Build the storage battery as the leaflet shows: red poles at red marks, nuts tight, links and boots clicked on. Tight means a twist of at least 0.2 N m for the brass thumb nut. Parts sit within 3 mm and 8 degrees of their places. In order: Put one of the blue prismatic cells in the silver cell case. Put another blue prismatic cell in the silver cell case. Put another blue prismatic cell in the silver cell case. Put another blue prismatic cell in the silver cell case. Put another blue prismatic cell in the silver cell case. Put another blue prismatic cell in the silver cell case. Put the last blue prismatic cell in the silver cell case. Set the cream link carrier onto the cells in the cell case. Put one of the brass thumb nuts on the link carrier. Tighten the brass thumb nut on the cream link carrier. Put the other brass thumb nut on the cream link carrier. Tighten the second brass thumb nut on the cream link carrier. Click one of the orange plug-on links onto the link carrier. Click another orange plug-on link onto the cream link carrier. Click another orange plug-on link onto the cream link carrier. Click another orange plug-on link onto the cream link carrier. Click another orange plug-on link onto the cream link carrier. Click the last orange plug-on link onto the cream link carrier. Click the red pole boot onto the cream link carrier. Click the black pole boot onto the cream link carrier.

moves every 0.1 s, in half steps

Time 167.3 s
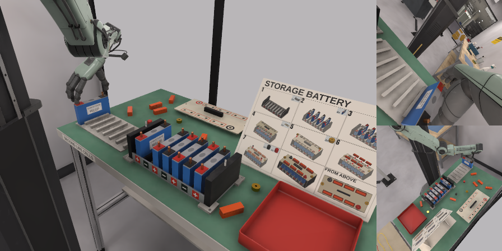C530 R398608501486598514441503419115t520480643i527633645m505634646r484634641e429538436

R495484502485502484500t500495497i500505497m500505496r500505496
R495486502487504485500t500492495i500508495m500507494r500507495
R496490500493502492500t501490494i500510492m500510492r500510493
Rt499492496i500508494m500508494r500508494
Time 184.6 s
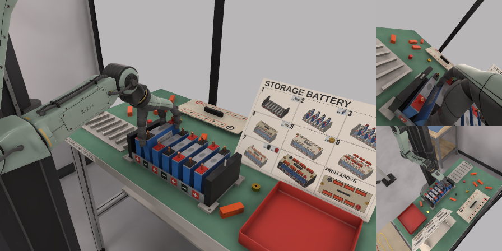C530 R476611431506600503556494583115t520489647i528599652m504650641r484620646e411563330

R495506496500500500500
R500510500
R500506500
R500500500500500500500
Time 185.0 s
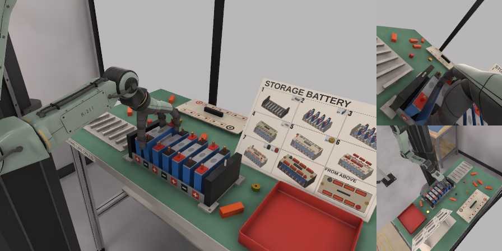C530 R476613431505600503556494583115t520489647i528599652m504650641r484620646e410563330

hold
hold
R503504503497500503500
R506512507493500506500
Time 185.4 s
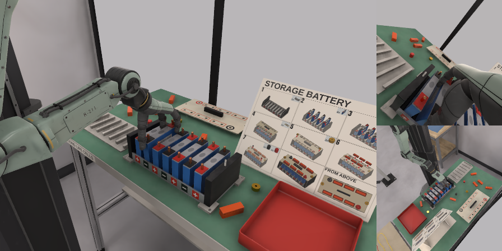C530 R476614431503600501556497583115t520489647i528599652m504650641r484620646e411564331

R506516507494500504500
R504512506495500502500r500502499
R501506503
hold
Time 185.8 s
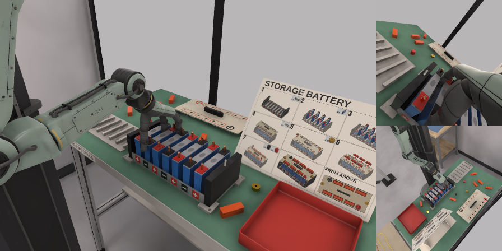C530 R477617432501600498556501583115t520489647i528599652m504650641r484622645e413566335

hold
R501498503t497513502i499498500m503481506
R503498503t497504501i500499500m501491504
R506498507t501500500i500501500m500500499
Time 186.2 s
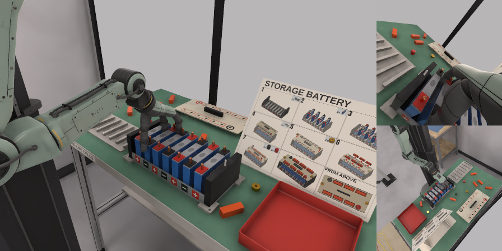C530 R477617432501600498556501583115t520487647i528598652m504651641r484622645e414566335

R508498510t501501500
R509498513t500502501m500501499r500501500
R509498513
R508498512t500504501i500504500m500502498r500504500
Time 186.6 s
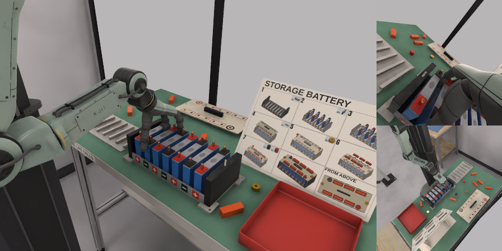C530 R478617433501600498556501583115t520479645i528598652m504651640r483622645e415566336

Rt500504501i500511500m500503496r500509499
R504500506t499502500i499524497m501500496r501513497
Rt498498498i499535492m501499496r501514494
Rt498494495i499537485m501500494r501512493
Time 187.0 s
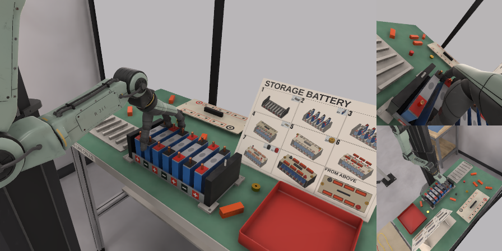C530 R478617434502600498556500583115t521478644i527624649m505652635r483634642e415567337

Rt499492493i500531481m501504492r501513490
Rt500489491i500523481m500505493r501510491
Rt499491493i501510488m500503496r500506494
Rt499496498i501495501r500501498
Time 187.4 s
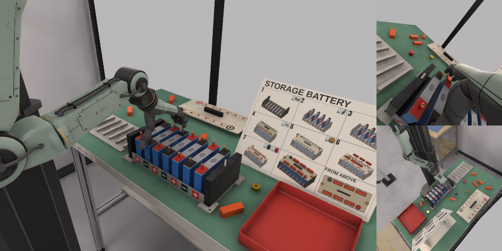C530 R479617435502600498556500583115t519466634i527656628m505656627r484648631e415567337

Ri500490507
Rt501501501i500492506
Rt501501501i500496503m500499501
Rm500498502
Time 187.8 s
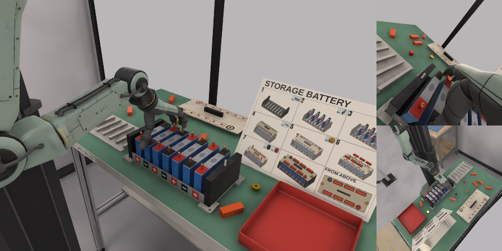C530 R479617434502600498556501583115t519465635i527646635m505656627r484647631e415567337

Rm500498502
Rm500498503
Rm500497503
hold
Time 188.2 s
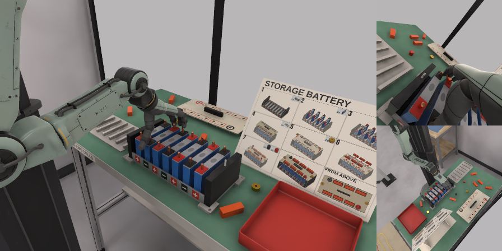C530 R479617434502600498556501583115t520466636i527646635m505652631r484647631e415567337

Rm500497502
Rm500497502
Rm500497503
Rm500497503
Rt499499499m500499501
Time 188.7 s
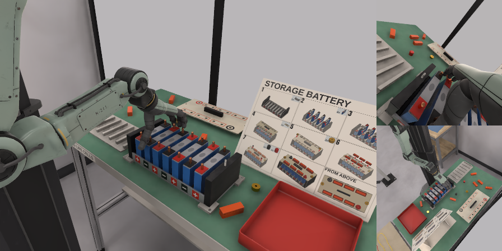C530 R478617434502600498556501583115t520466636i527646635m505648635r484647631e415567337

Rm500498501
R500496500m500499501
R500480500
R500464500
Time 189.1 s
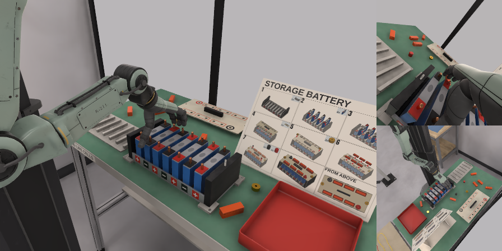C530 R478614434502600498556501583115t519465635i527646635m505647635r484647631e415567337

R500458500
R500460500
R500474500
hold
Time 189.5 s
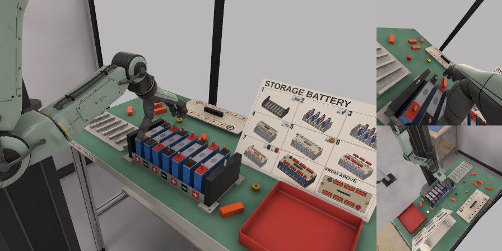C530 R478607434502600498556500583115t519465635i527646635m505647636r484647631e416567338

hold
hold
R500492500
R500486500
R500484500
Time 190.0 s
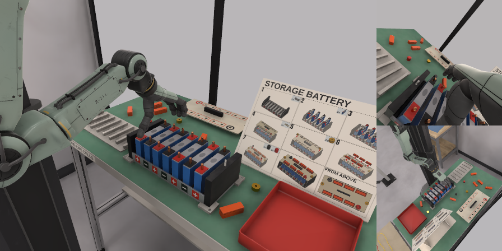C530 R478606434502600498556501583115t519465635i527646635m505647636r484647631e416567338

R500484500
R500490500
hold
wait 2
Rt500502502i501498502m500499501r499498501
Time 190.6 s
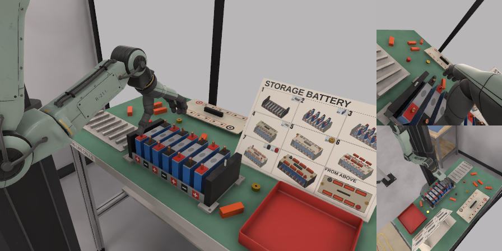C530 R478604434502600498556501583115t519465635i527646635m505647636r484647631e417568339

Rt501508506i502491508m501494505r499477507
Rt501514509i503486511m502487510r500426495
Rt498518510i502484510m503485511r502412466
Rt501514506i501487506m502485508r503437447
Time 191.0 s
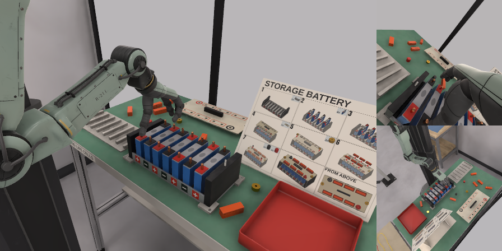C530 R478604434502600498556501583115t520476643i530635645m507637643r483590634e417568339

Rt501508503m501491504
Rm500496502
Rr501499492
Rr500500494
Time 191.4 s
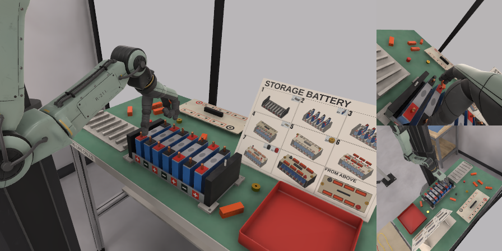C530 R478604434502600498556501583115t520487647i530625649m508626650r486549584e417568339

Rr500500496
hold
hold
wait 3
R508492512t500501501i500499501m500498500
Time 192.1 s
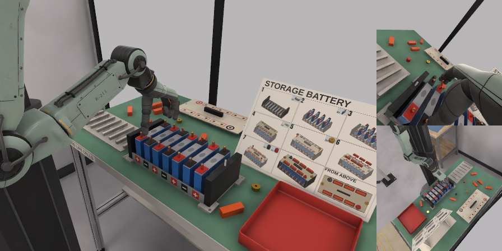C530 R479603434502600498556501583115t520487647i530625649m508626650r486549580e417568339

R518486528t500506501i500495501
R534486551502502501500i500494501m500495500
R545490569t500505501i500494500m500493500
R552492579500504500500i500495500m500495500
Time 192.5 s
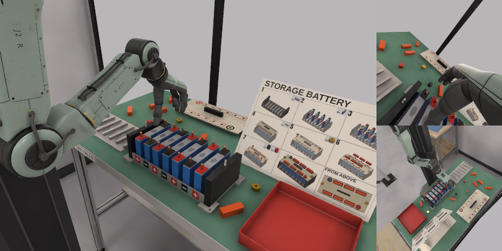C530 R487601447501600499557500582106t520493649i530617650m508619650r486549580e425571351

R554496580500504500500t499503500i500495500m500494500
R553496577t500506500i501495500m500495500
R551496576502502501500t500507499i501494500m500494500
R553496577502504501500t500508499i500495500m500493500
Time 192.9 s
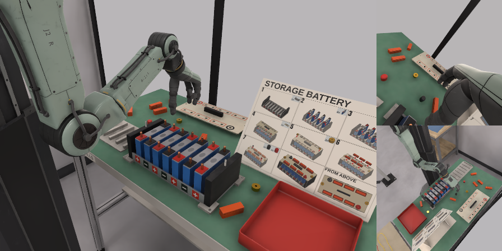C530 R497600462500600498558501581094t520500649i531611650m508614650r486549580e438573369

R552498579503504499500t500509500i500494500m500494500
R550500578t500510500i500493500m500493500
R550502578503504499500t500505500i500494500m500492500
R550504578t500505500i500493500m500490500
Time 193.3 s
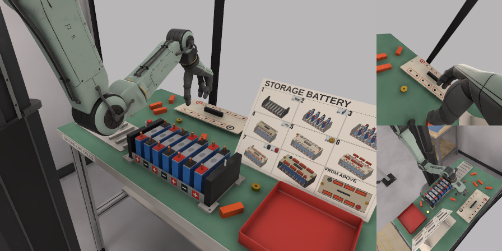C530 R511600482500600499561501579073t520510649i531602650m508603650r486549580e449570386

R550506578503502499500t500507500i500494500m500489500
R551512576503504499500t500510500i500492500m500489500
R551520576t500510500i500491500m500495500
R549528575t500509500i500490500m500495500
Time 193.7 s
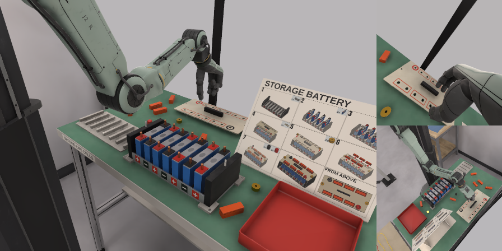C530 R521603497499600499562501578053t520520649i531594650m508592650r486549580e459563401

R547536570503504497500t500509500i500495500m500494500
R540550558t500508500i500495500m500495500
R528562544t500503500i500495500m500495500
R520562533503502499500t500503500i500495500m500495500
